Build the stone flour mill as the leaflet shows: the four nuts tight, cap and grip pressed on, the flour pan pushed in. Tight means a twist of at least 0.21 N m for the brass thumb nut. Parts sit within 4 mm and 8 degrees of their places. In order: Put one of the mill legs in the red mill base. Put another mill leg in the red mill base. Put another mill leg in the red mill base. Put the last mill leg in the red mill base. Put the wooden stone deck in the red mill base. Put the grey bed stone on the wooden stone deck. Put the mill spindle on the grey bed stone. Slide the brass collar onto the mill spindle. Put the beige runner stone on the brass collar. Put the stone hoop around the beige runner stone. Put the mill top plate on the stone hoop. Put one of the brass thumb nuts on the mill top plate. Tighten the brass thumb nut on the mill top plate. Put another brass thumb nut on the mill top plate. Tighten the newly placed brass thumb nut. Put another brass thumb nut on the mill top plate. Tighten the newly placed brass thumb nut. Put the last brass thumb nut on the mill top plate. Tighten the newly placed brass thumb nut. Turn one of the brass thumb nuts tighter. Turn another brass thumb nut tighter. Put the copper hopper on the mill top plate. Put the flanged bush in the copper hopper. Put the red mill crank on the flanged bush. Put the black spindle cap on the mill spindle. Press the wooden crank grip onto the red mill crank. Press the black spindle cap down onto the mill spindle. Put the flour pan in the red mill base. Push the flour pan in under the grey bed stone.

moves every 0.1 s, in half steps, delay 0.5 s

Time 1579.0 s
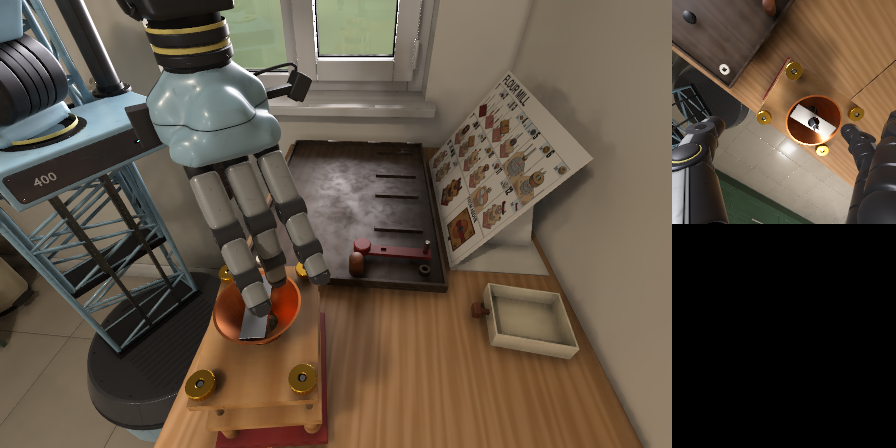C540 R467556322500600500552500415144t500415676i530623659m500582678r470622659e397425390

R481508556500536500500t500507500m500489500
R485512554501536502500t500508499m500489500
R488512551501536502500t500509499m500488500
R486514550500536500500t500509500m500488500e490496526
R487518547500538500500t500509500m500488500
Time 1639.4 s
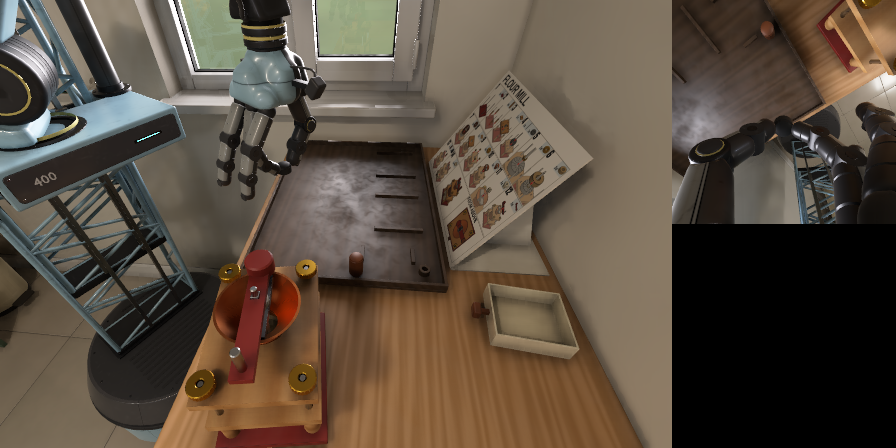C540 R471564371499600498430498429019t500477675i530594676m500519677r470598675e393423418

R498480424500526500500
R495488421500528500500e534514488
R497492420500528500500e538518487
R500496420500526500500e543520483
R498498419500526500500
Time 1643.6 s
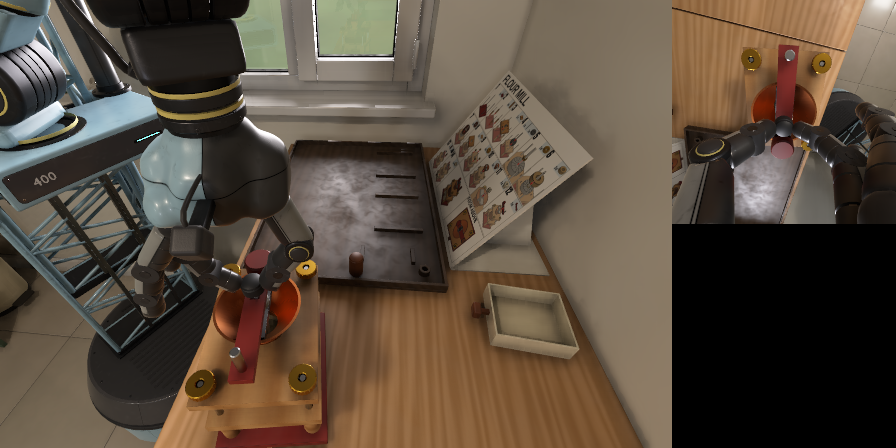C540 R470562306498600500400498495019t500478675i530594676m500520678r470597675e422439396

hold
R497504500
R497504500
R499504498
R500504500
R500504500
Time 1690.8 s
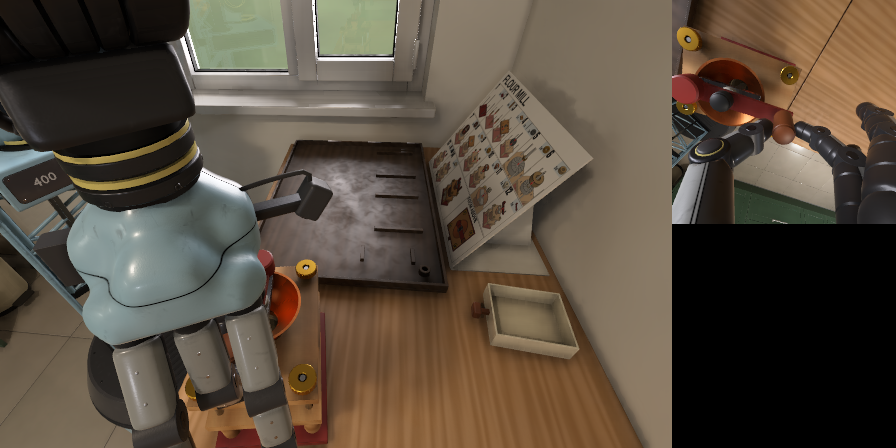C540 R470562285500600497532498405024t500475676i530594676m500522678r470595676e411437369

Ri500517490m500504501r500518490
Ri500514490r500513491
Ri500512491r500511491
Rr500509493
Ri500505496
R500496500r500503498
R500490500i500501499
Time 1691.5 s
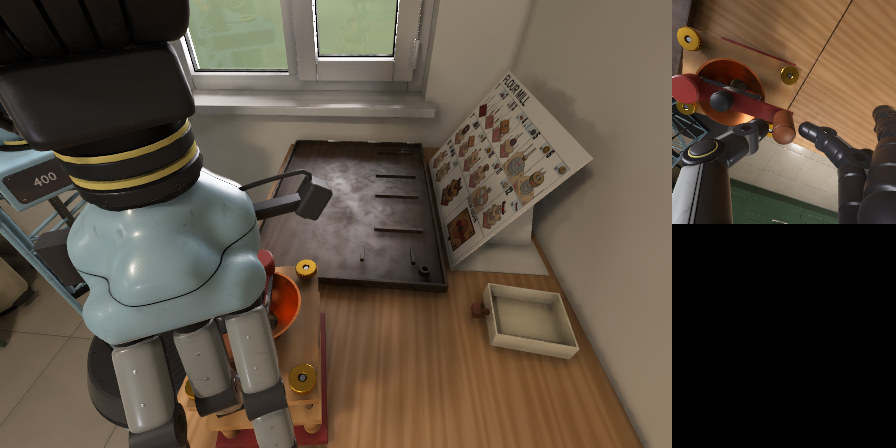C540 R470562285500600497532497405037t500469676i530612667m500529678r470612667e411437369

R501480502
R503468500
R503460500
R499456498
R497466500
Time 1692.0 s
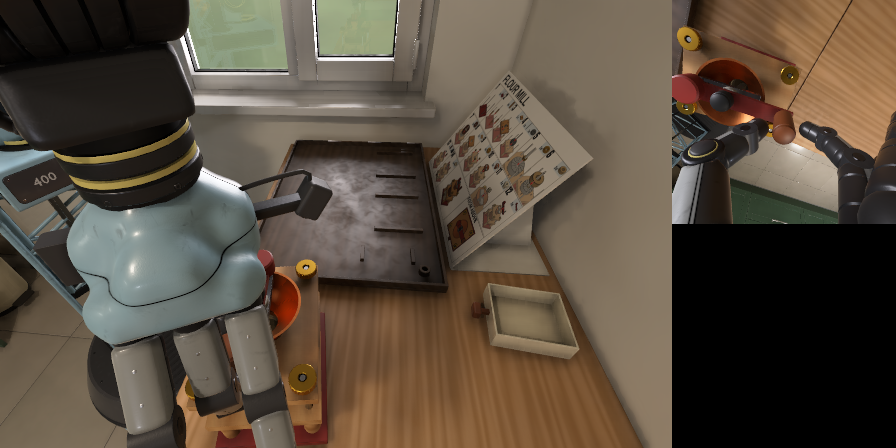C540 R470562285500600497532498405038t500469676i530624658m500529678r470625657e411437369

R497482500
hold
hold
hold
R500500503500496500500t500504500m500496500
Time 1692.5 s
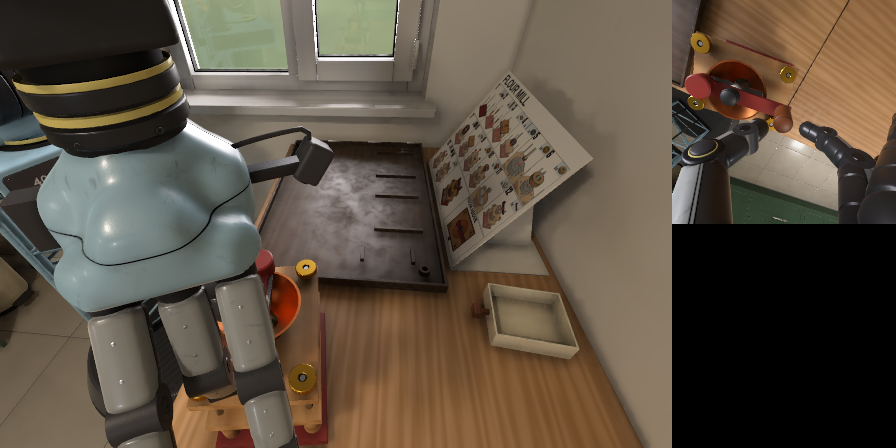C540 R470554285500600497532497405038t500469676i530624657m500529678r470625657e408434371

R501502504500492500500t500508500m500492500
R499500508500484500500t500511500m500489500
R499500514500476500500t500512500m500488500
R500498518500470500500t500508497i500498501m500489496r500499501
R501498520500466500500t500501500i500500499m500499500r500500499
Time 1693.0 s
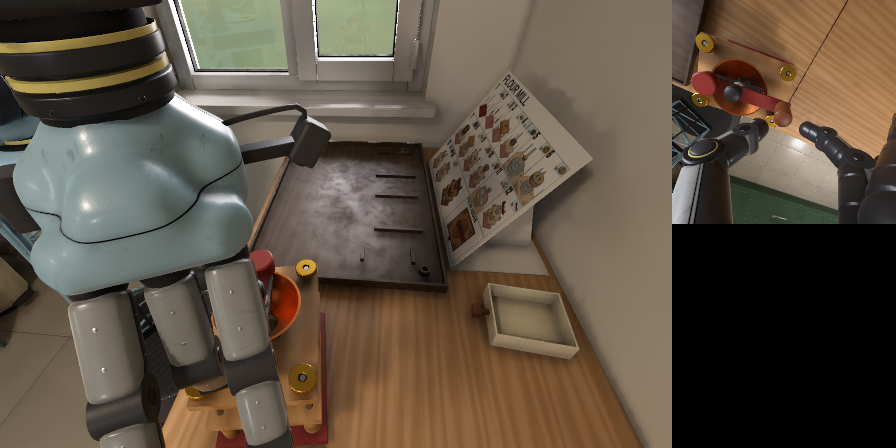C540 R470551285500600497532497405038t500469676i530624657m500529678r470625657e407434371

R499498521500464500500t500502500i500501499m500499500
R499498524500464500500t500507498i500500501m500490497r500499500
R499498524500466500500t500518493i500496503m500474488r500498501
R501496523500466500500t500501501i500500501m500501501r500505496
R499498521503466500500t500497502m500508504
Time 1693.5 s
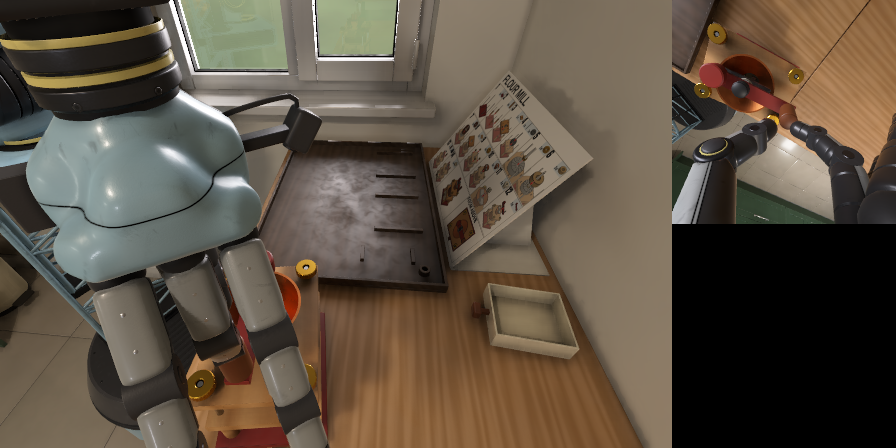C540 R470552288501600498547497412012t500481676i530624658m500516678r470624657e405432372

R501500520503464500500t500496502
R501502520500464500500
R499500521500464500500r500503497
R498498523500466500500
R499498521500466500500
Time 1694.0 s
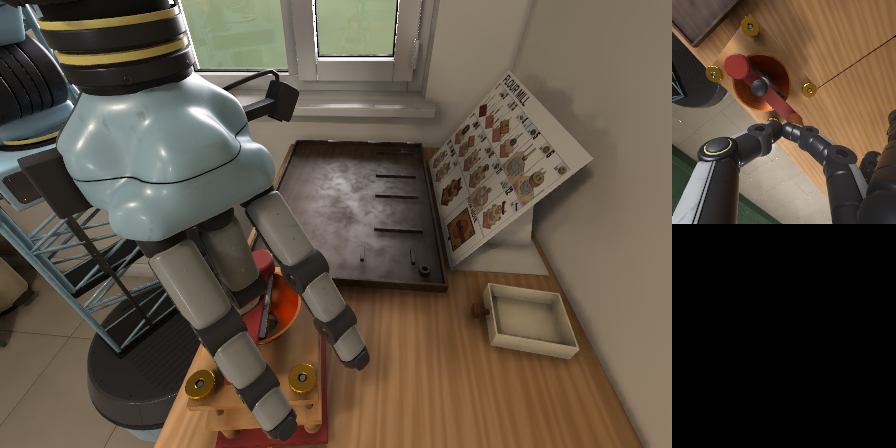C540 R470551294502600497572497431000t500487674i530621660m500506674r470617664e401430373

R502500522500464500500r500503497
R502500522500464500500
R502510522500466500500
R501520520500466500500
R500532518501468502500
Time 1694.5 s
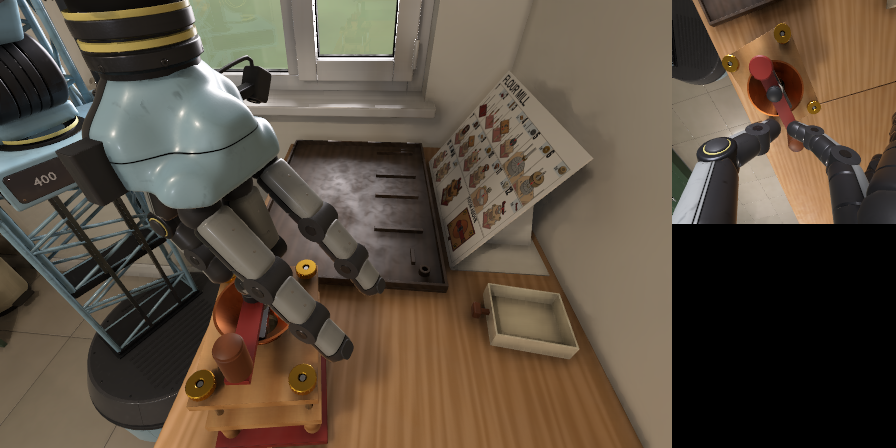C540 R470551299502600499590498458007t500484676i530624657m500514678r470623659e397428373

R499538514501472502500
R498534510500480500500
R499522506500488500500
R500510503
hold
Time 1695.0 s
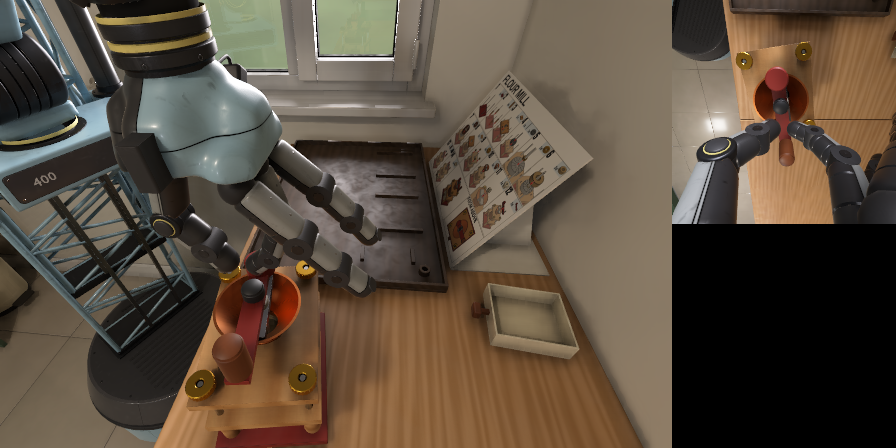C540 R470553305502600499599498488007t500484676i530624657m500514678r470622659e395427373

hold
hold
hold
R499502498
R497504497
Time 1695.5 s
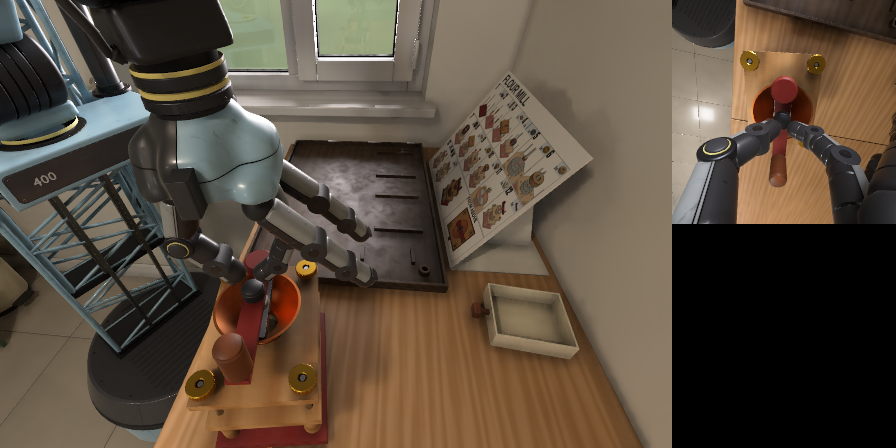C540 R470560307502600500600498504007t500484676i530624657m500514678r470622659e396428371

R499504498
R500504500
R500504500
R500506500
R499508498
R500506500
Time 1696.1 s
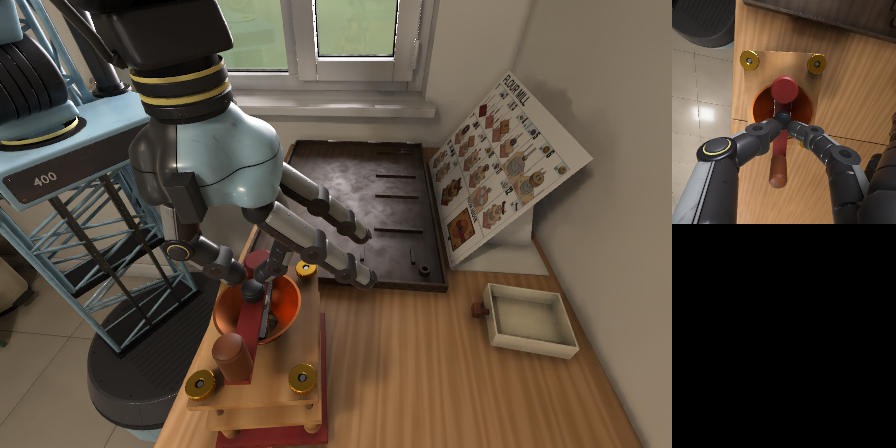C540 R470560307502600500600498504007t500484676i530624657m500514678r470622659e396428371

R500506500
R500504500e505500503
R498504501e504500505
R498504501e503500503
R500506500
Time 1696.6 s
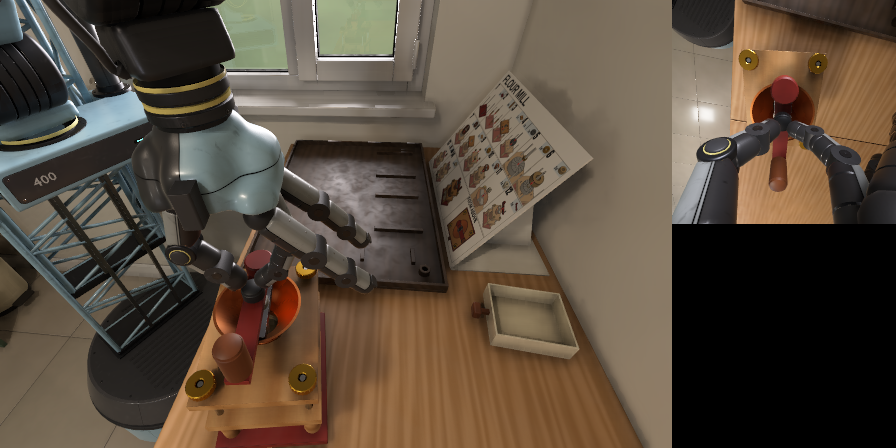C540 R470562306502600500600498504007t500484676i530624657m500514678r470622659e397428371

R500506500
R500508500
Rt500499501m500501500
R500508500t500498501
R500510500
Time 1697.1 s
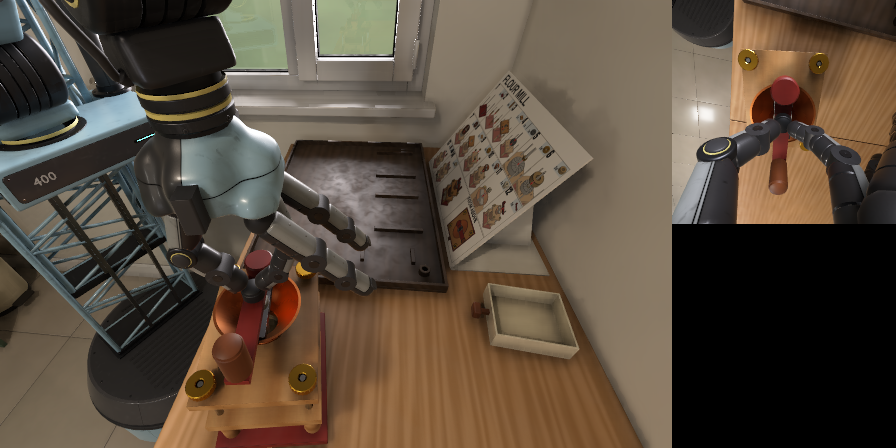C540 R470563306502600500600498504007t500484675i530624657m500514678r470622659e398429371

hold
R500512500
R500514500
R500500500
Rt500497502m500500501
Rm500500501
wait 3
R498496501
R498490501m500499500
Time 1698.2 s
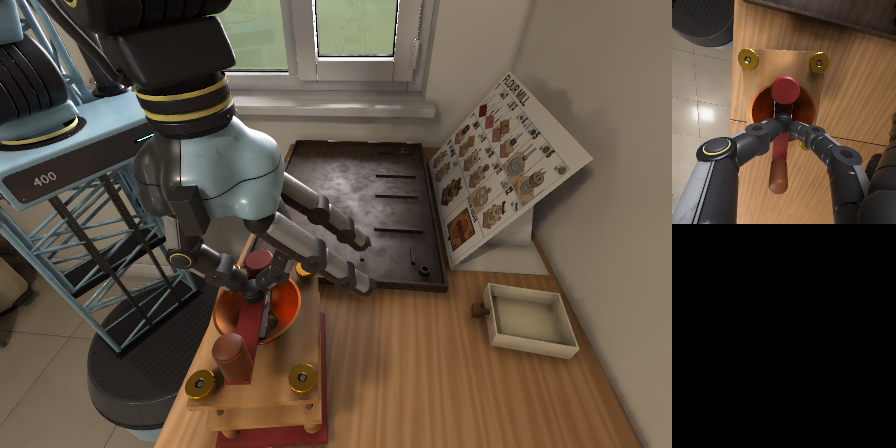C540 R470563306502600500600498504008t500483676i530624657m500515678r470622659e398429371

R500478503
R501468502t500501499
R507466502
R513470500
R516476500
R511484501
R504492502
